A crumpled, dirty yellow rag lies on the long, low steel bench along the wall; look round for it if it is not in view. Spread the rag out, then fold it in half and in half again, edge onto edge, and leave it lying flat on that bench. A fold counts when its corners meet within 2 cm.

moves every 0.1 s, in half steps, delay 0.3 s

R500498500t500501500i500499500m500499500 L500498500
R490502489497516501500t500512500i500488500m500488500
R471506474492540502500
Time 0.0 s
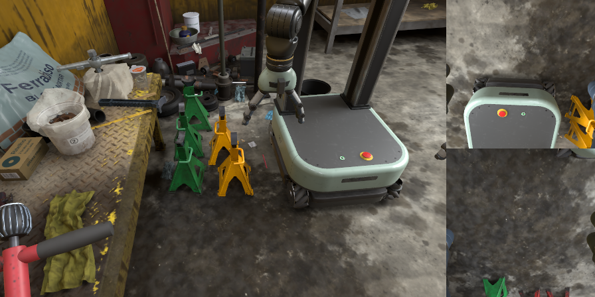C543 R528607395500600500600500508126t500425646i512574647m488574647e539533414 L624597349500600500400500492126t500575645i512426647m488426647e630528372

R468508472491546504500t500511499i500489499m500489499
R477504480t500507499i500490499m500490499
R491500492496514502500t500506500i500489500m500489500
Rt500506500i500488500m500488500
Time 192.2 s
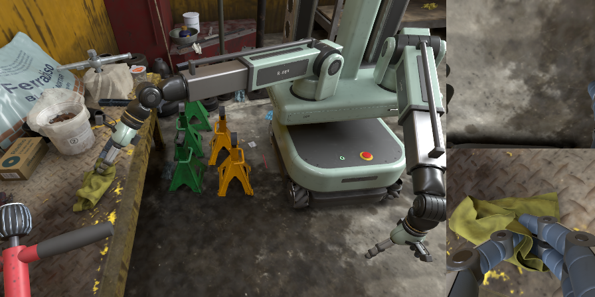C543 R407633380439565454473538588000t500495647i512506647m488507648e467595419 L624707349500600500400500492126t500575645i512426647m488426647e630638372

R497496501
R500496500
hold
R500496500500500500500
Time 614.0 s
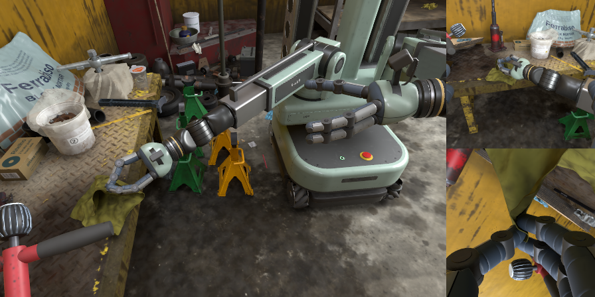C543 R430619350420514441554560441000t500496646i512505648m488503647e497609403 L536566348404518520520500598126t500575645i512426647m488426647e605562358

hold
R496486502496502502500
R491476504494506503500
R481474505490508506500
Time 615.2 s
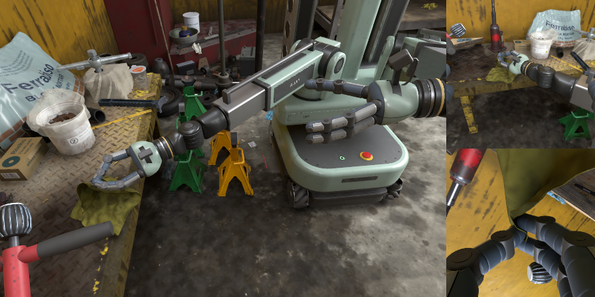C543 R421615351416506446547557433000t500496646i512505648m488503647e491609401 L536566348404518520520500598126t500575645i512426647m488426647e605562358

R487496499
hold
hold
hold
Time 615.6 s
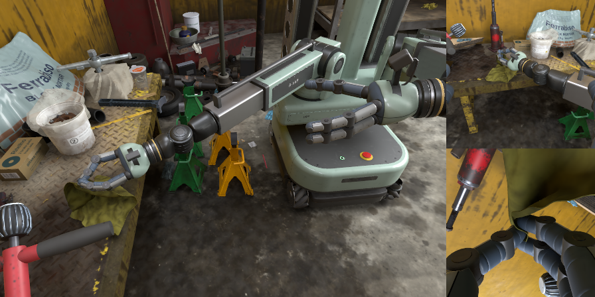C543 R414615351414504449544556430000t500496646i512505648m488503647e486611399 L536566348404518520520500598126t500575645i512426647m488426647e605562358

hold
hold
hold
R503496502
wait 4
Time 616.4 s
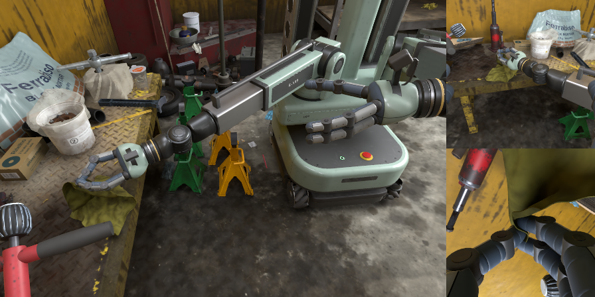C543 R413615352414504449544556430000t500496646i512505648m488503647e485611398 L536566348404518520520500598126t500575645i512426647m488426647e605562358

hold
hold
hold
R493502500
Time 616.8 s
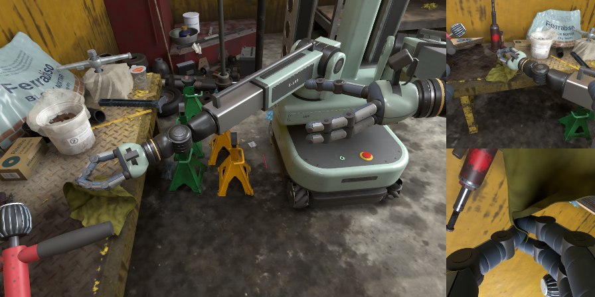C543 R413615352414504449544556430000t500496646i512505648m488503647e485611399 L536566348404518520520500598126t500575645i512426647m488426647e605562358

R488510500502500497500
R492520502506496494500
R501526503511494493500
R511524504513490494500
R522516501515488495500
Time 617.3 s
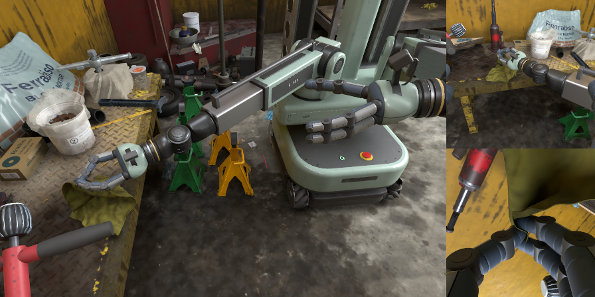C543 R412616352414504449544556430000t500496646i512505648m488503647e484611399 L536566348404518520520500598126t500575645i512426647m488426647e605562358

R532506498514488496500
R538502494514488496500
R540500491513490498500
R537500492512490500500
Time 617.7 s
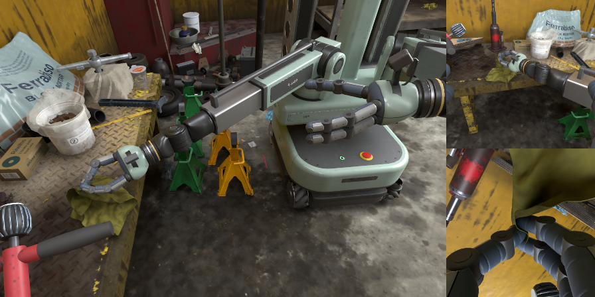C543 R413620352417511446550558436000t500496646i512505648m488503647e484611401 L536566348404518520520500598126t500575645i512426647m488426647e605562358

R527498493507494500500
hold
hold
hold
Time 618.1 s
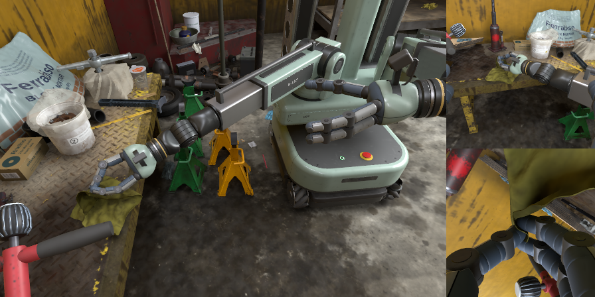C543 R420621351420516442554562443000t500496646i512505648m488502647e488609402 L536566348404518520520500598126t500575645i512426647m488426647e605562358

hold
R501486503496502502500
R500474504491504504500
R495470504486506504500
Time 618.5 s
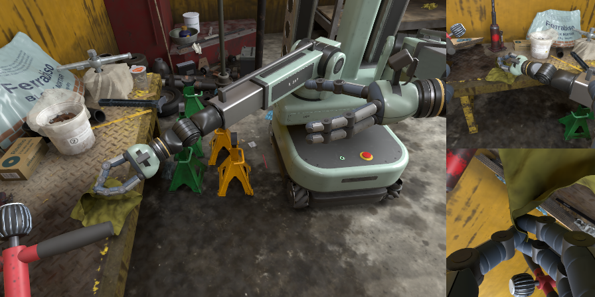C543 R421621351421517441555563445000t500496646i512505648m488501646e489609402 L536566348404518520520500598126t500575645i512426647m488426647e605562358

R493472505484508504500
R489476503484510504500
R480480502485510505500
R469486501487510506500
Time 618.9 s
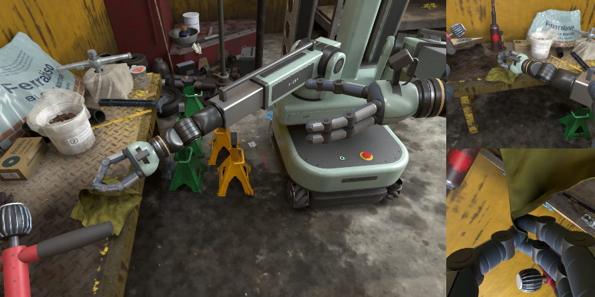C543 R421618351419513442553561440000t500496646i512505648m488501646e489608402 L536566348404518520520500598126t500575645i512426647m488426647e605562358

R461490500490510506500
R461494500491508504500
hold
R487496502497504501500
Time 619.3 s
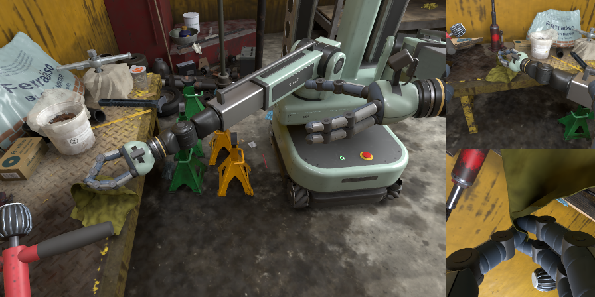C543 R417615352416506446547557433000t500496646i512505648m488501646e488609401 L536566348404518520520500598126t500575645i512426647m488426647e605562358

R497496501
hold
hold
hold
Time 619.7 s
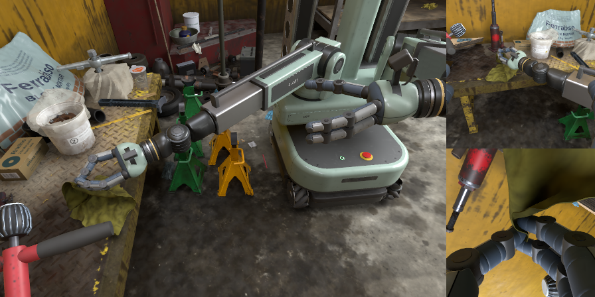C543 R412615352414504449544556430000t500496646i512505648m488501646e484610399 L536566348404518520520500598126t500575645i512426647m488426647e605562358

hold
R502510501503500499500
R503522499506500497500
R505532499515498495500
R508534498525498494500
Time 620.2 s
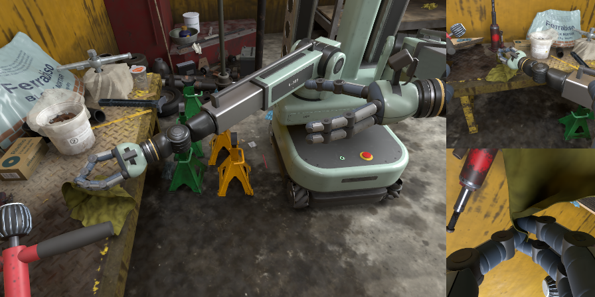C543 R412615352414504449544556430000t500496646i512505648m488501646e484610399 L536566348404518520520500598126t500575645i512426647m488426647e605562358

R512532495531496495500
R517532494534496494500
R521530492534494494500
R525528489534494494500
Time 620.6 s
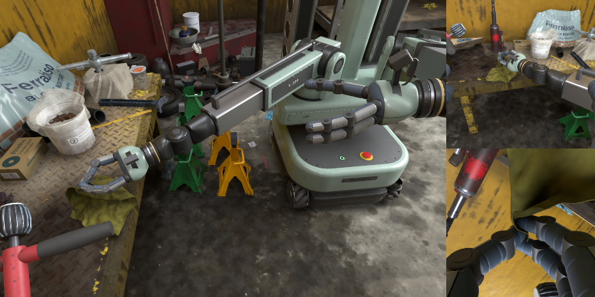C543 R413619352414510449546559434000t500496646i512505648m488501646e485611399 L536566348404518520520500598126t500575645i512426647m488426647e605562358

R526522487531494495500
R526518487525494496500
R518510492518496497500
Rm500492496
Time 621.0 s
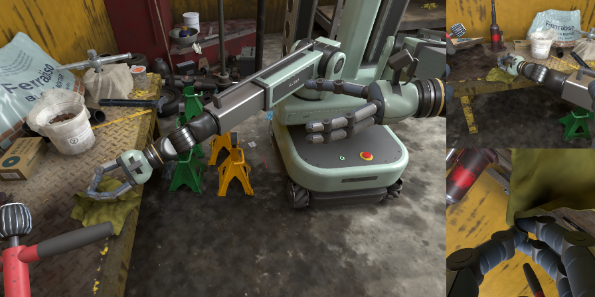C543 R416625351416522450549569447000t500496646i512505648m488501646e486610397 L536566348404518520520500598126t500575645i512426647m488426647e605562358

hold
hold
hold
hold
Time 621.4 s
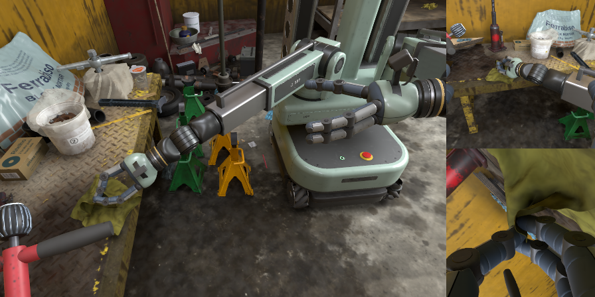C543 R419628349418529451552574457000t500497646i512505648m488499646e488609396 L536566348404518520520500598126t500575645i512426647m488426647e605562358

hold
R504498498500502500500
R509500493502504497500
R517504482504508493500
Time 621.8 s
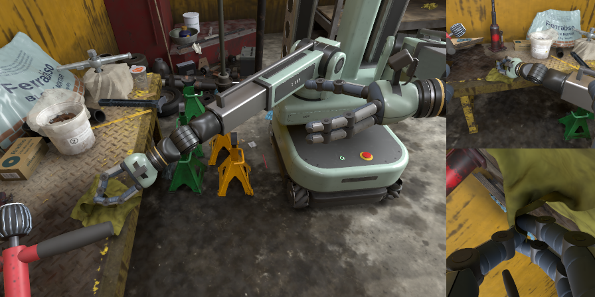C543 R419628349418530451552574457000t500497646i512505648m488499646e488608395 L536566348404518520520500598126t500575645i512426647m488426647e605562358

R524506475509514489500
R528508468511518485500
R530508464509520484500
R528512463507524483500
